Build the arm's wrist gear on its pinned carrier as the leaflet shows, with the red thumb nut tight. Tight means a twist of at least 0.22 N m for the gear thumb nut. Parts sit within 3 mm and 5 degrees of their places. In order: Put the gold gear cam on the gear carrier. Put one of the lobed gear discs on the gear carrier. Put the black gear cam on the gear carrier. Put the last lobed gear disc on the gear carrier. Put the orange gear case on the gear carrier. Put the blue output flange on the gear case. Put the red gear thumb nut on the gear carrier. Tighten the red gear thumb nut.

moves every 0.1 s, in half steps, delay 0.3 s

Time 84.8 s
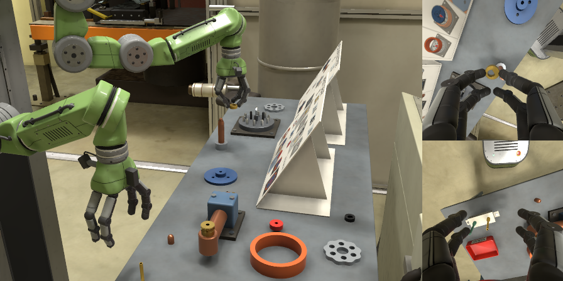C524 R462634459500600500549500587090t518447646i518553647m482553647r482447647e397593486 L518629626500600500403500475021t518518646i518481646m482489643r482509643e450580598

B556515552
B554515550
B552514548
B548513544
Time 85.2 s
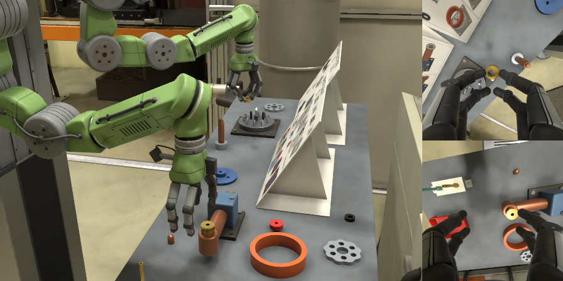C524 R498634470500600500535500594090t518447646i518553647m482553647r482447647e430593486 L529629643500600500408500461021t518518646i518481646m482489643r482509643e465580604

R493498501 B543512540
B536510535
B529508528
L493496498 B522505520
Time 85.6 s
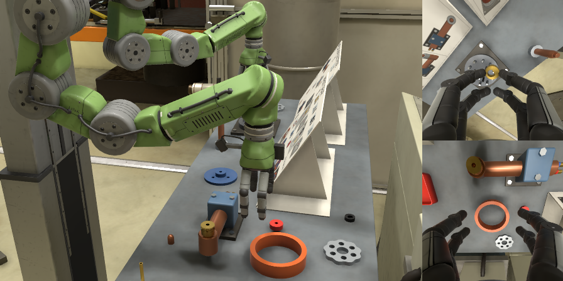C524 R530634483500600500522500598090t518447646i518553647m482553647r482447647e458593490 L537629659500600500414500449021t518518646i518481646m482489643r482509643e478580612

B514503513
B506501506
hold
hold
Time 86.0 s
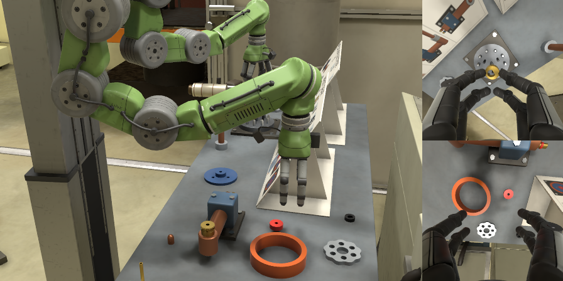C524 R546634493500600500514500599090t518447646i518553647m482553647r482447647e472593493 L539629669500600500418499442021t518518646i518481646m482489643r482509643e483580616

hold
hold
hold
R502500499
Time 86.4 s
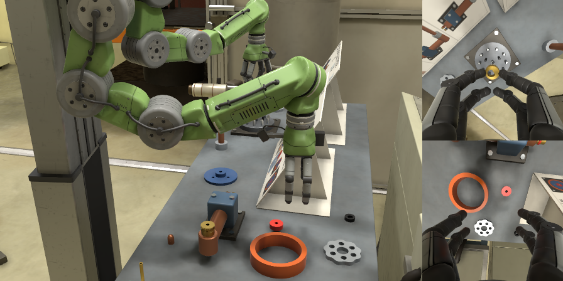C524 R546634493500600500514500599090t518447646i518553647m482553647r482447647e472593493 L538629669500600500419500442021t518518646i518481646m482489643r482509643e484580617

hold
hold
hold
R503492495 L490502498500492500500t500489496i500517494m500507497r500493497
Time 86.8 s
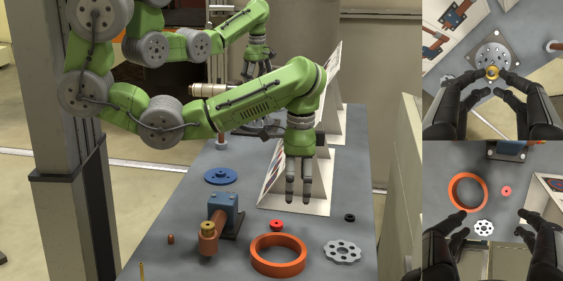C524 R547634494500600500514500599090t518447646i518553647m482553647r482447647e473593493 L539629669500600500419500442021t518518646i518481646m482489643r482509643e484580617

R515490490 L486512499500482500500t500482493i500526489m500516492r500484492
R538504477 L484536500500478500500t500481492i500528488m500517492r500484492
R557526463500502500500 L484558500500480500500i500526489m500513494r500487494
R572550456 L490564498500488500500t500483494i500524491m500510496r500490496
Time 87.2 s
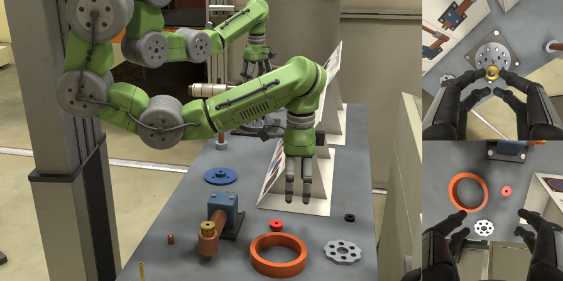C524 R548633493500600500514500599090t518447646i518553647m482553647r482447647e474592493 L538630669500600500421500439020t518517646i518481646m482493642r482506642e483581616

R575568453 L496554498t500485495i500521492m500508497r500493497
R566576458 L497534500t500488496i500518493m500505498r500496498
R551574468 L496516498t500491497i500514495m500501500r500499500
R533562478499502496500 L496504498t500493498i500511497m500498501r500503501
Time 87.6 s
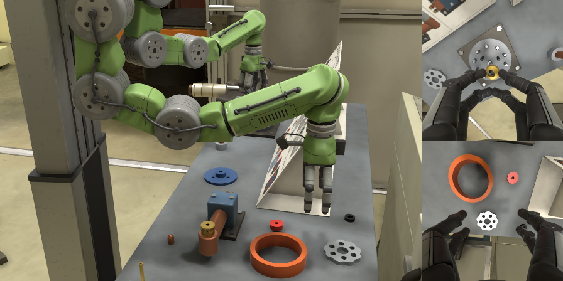C524 R561640486499600500515500599090t518447646i518553647m482553647r482447647e488593490 L536641669500600499429499430019t518517646i518481646m482493642r482505642e481586615

R517546486 Lt500495498i500508498m500496502r500505502
R506528492 Lt500496498i500506498m500494502r500506502
R500514497 Lt500497499i500505499m500494502r500506502
Li500504499m500495501
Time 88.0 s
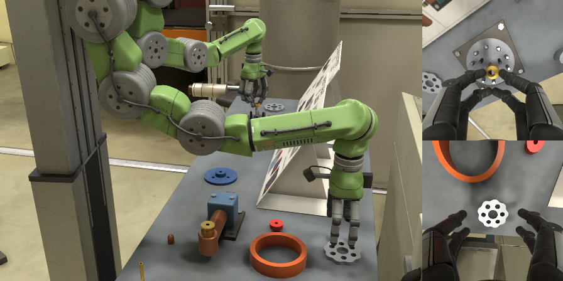C524 R571655480499600500515500599090t518447646i518553647m482553647r482447647e495594488 L536645669500600499429499430020t518518647i518481646m482492643r482507643e481587615

Lt500495498i500506498m500499500r500501500
R499500498 Lt500494498i500507497m500502499r500499499
R499500498 Lt500493498i500509497m500504499r500496499
Lt500492497i500511496m500489501r500510502
